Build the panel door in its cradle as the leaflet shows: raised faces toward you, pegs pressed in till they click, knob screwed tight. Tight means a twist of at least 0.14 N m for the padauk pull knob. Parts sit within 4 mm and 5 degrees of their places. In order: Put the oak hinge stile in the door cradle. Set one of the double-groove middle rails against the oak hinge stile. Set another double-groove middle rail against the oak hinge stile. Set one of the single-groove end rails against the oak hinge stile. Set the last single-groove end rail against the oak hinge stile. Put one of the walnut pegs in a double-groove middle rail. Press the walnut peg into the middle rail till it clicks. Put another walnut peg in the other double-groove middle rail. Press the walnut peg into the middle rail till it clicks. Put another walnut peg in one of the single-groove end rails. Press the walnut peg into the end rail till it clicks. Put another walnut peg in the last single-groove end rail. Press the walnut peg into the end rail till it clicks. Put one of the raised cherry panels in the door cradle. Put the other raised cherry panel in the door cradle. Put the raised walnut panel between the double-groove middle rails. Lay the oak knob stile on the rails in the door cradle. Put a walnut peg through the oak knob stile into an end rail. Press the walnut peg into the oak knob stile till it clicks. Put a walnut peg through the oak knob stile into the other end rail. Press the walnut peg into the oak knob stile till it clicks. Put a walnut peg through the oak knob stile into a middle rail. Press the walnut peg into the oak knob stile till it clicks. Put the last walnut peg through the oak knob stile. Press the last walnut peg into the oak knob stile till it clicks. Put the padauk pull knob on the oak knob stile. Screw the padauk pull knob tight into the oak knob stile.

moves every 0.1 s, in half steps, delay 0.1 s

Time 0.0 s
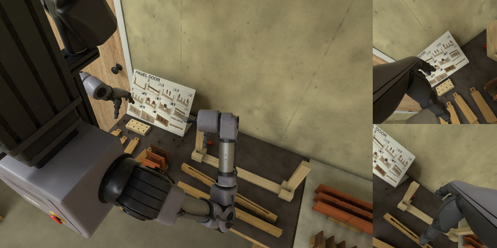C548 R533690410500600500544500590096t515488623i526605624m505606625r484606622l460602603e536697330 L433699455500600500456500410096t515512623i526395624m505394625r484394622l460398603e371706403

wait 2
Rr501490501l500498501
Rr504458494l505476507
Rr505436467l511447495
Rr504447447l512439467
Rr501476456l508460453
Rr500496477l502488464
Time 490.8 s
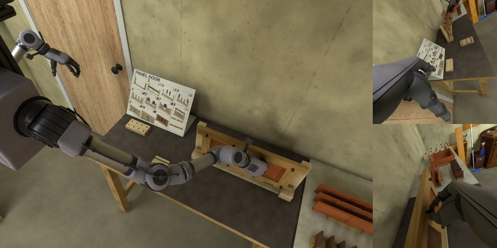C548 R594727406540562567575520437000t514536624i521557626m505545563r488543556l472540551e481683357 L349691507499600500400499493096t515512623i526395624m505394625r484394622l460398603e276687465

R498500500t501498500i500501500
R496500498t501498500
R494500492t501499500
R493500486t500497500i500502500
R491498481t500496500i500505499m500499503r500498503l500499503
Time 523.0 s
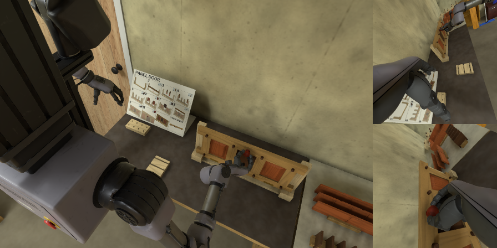C548 R577726411544500590577550462025t515526624i522566626m505566625r488543555l472540550e512709302 L416691456499600500400499492096t515512623i526395624m505394625r484394622l460398603e344687414

Rt500495500i501506500m500505500r500499502l500499501
R500500502495500488500t500493500i501509500m500509500r500498506l500499504
R500500500486500469500t500494500i501507500m500509500r500497506l501498507
R498502500475500450500t500497500i500503500m500504500r500498507
R500500498468500434500m500499500r500499505l500499504
R500500500466500426500m500498500l500500503
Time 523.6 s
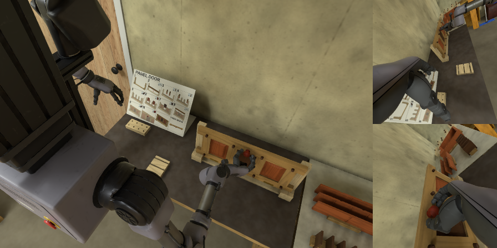C548 R578726412544501590586528458041t515520624i523575625m505576625r489540562l473538557e507711304 L416691456499600500400499492096t515512623i526395624m505394625r484394622l460398603e344687414

R498502500466502426500r500500502l500500502
R498502500466502430500
R498500500466502430500
R498498500466500428500
R496500502466500426500
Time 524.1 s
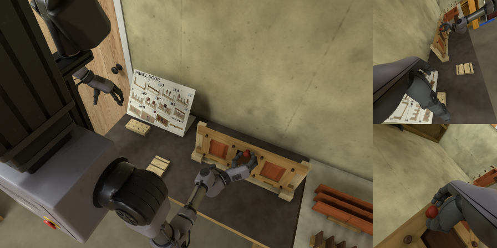C548 R578726411544502590580454461040t515519624i523574625m505574625r489540566l473538559e496714313 L416691456499600500400499492096t515512623i526395624m505394625r484394622l460398603e344687414

R498500502465500418500
R498500504459498407500
R500500502454498401500
R500500500452498397500
R500500500452498397500
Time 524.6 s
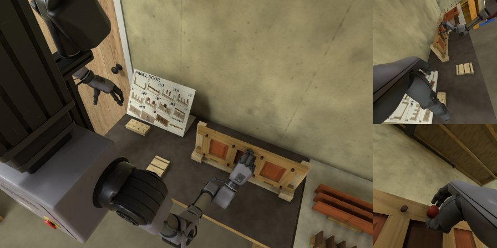C548 R577726412545501589518402492040t515519624i523574625m505574625r489540566l473538559e504712321 L416691456499600500400499492096t515512623i526395624m505394625r484394622l460398603e344687414

R502502498452498399500
R502500498454498399500
R502500498452496397500
R502500498450496397500
R502500496452498399500
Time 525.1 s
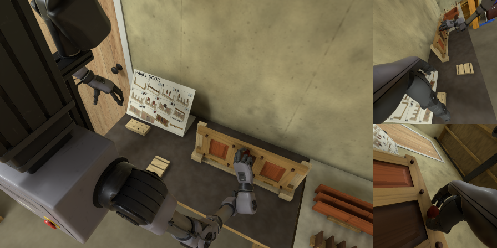C548 R577727412545500589426443537040t515519624i523574625m505574625r489540566l473538559e521706312 L416691456499600500400499492096t515512623i526395624m505394625r484394622l460398603e344687414

R502500496452498399500
R502498498450498399500
R502498498450498399500
R502498498452498399500
R502496498455498407500
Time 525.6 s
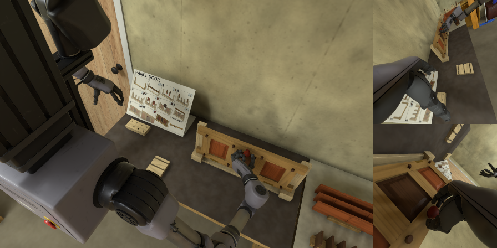C548 R578727412545500590416536541040t515519624i523574625m505574625r489540566l473538559e527701299 L416691456499600500400499492096t515512623i526395624m505394625r484394622l460398603e344687414

R500496498459498417500
R500498498462498428500
R500500500464498430500
R500498500466498430500i500499500
R502498498473500446500t500503500i500496500m500496500
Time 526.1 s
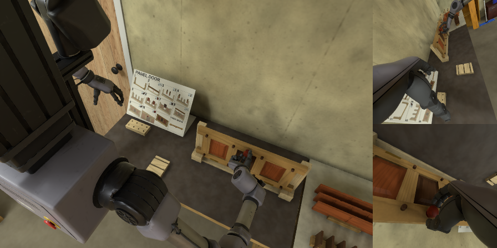C548 R577726412544500590470594514040t515519624i523574625m505574625r489540566l473538559e534695293 L416691456499600500400499492096t515512623i526395624m505394625r484394622l460398603e344687414

R504498498482500467500t500507500i499493500m500493500
R502500500491500483500t500510500i499490500m500490500
R500500500496500494500t500510500m500490500
Rt500508500i500495500m500501500
Rt501506498i500495498m500496498
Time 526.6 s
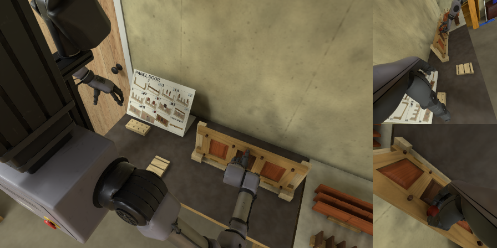C548 R578726411544500590500600500024t515527625i522566626m505566626r489540566l473538559e534695293 L416691456499600500400499492096t515512623i526395624m505394625r484394622l460398603e344687414

Rt502520493i499488496m500489495r500500498l500500498
R500502502505500512500t503529488i499483494m500483493r500500497
R500502502512500529500t503523492i499486496m500487495l500500497
R498502500521500545500t503524492i499486496m500487495r500500497
R498502500528500562500t504528489i499484495m500485494r500500497l500500498
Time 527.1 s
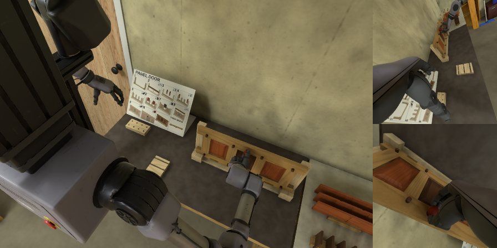C548 R578726411544501590485599507021t515529624i522565625m505565625r489540563l473538557e534695293 L416691456499600500400499492096t515512623i526395624m505394625r484394622l460398603e344687414

R500502500534500570500t504531487i499482494m500484493l500500498
R500502500538502574500t505535485i498481493m500482492r500500497l500500498
R500502500539502578500l500500498
R500502502541500583500r500501497l500501498
R498502502545502591500l500501498
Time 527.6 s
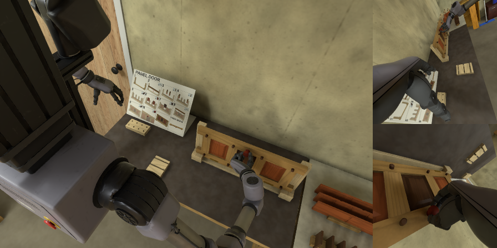C548 R578727411544501590427558535021t515529624i522564625m505565625r489540559l473538554e531698295 L416691456499600500400499492096t515512623i526395624m505394625r484394622l460398603e344687414

R498500502547502593500
R498500502548502595500r500501499l500501498
R498500502547502593500
R498500502545502593500
R498500502545502591500
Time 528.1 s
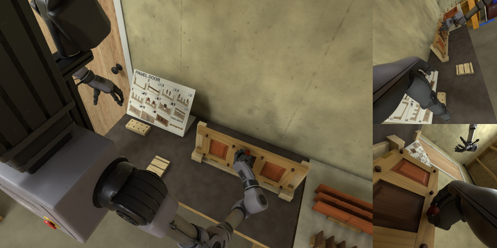C548 R577727411544501590416465541021t515529624i522564625m505565625r488542556l472540551e523705308 L416691456499600500400499492096t515512623i526395624m505394625r484394622l460398603e344687414

R498500502545502593500
R498498502545502593500
R498498502546502595500
R500498502545502593500
R500498502545502593500
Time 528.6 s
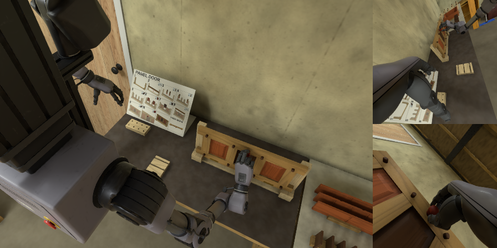C548 R577726412544500590480403510021t515529624i522564625m505565625r488542556l472540551e513709321 L416691456499600500400499492096t515512623i526395624m505394625r484394622l460398603e344687414

R500498500545502591500
R500498500544502595500
R502498500543502591500
R502498498543502589500
R502498498537500580500t504533485m500483492r500501499l500501500
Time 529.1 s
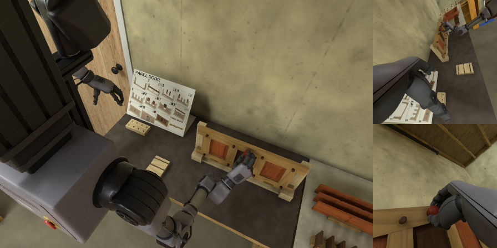C548 R577726412545500590560426470021t515529624i522564625m505565625r488542556l472540551e498714319 L416691456499600500400499492096t515512623i526395624m505394625r484394622l460398603e344687414

R502500500534500572500
R502500500534500570500
R502500500534500572500
R502500498532500570500t505534485
R502500500532498570500
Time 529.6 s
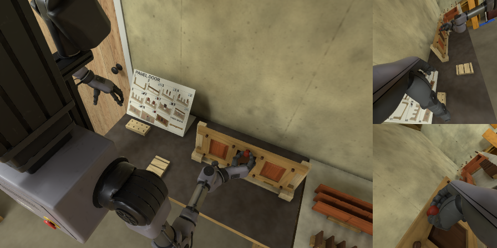C548 R577726412545500589589502455020t514529624i522564625m505565625r488543555l472540551e501713308 L416691456499600500400499492096t515512623i526395624m505394625r484394622l460398603e344687414

R502500500530498568500
R502502498527498560500t503522493i499489497m500489496
R502502500518500541500t500504499i500498499m500498499
R502500500511500523500t500499500i500501500m500501500
hold
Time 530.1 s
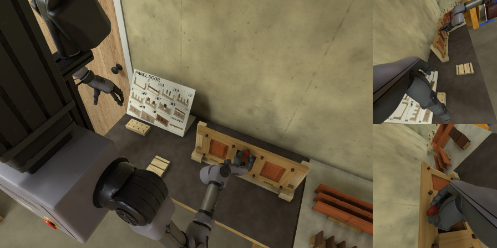C548 R578726412545500590578548461023t514528624i522565625m505566625r488543555l472540551e511710303 L416691456499600500400499492096t515512623i526395624m505394625r484394622l460398603e344687414

R500502500500498502500t500499500i500501500
Rm500501500
Rt500497500i500503500m500504500
Rt501492500i501508500m500508500r500498504l500498503
Rt501493500i501509499r500499505l500499504
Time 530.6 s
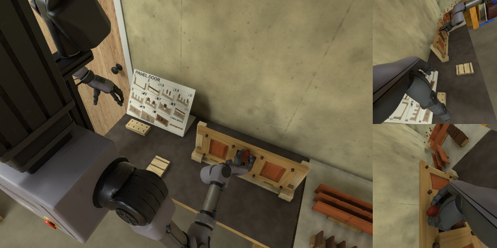C548 R577726412544500590578550462029t513525624i522568626m505569625r488543555l472540551e512709302 L416691456499600500400499492096t515512623i526395624m505394625r484394622l460398603e344687414

R502500498t501496500i501505500m500503500r500500506l500499504
Rr500499506l500499505
hold
Ri500499500r500498504l500499504
hold
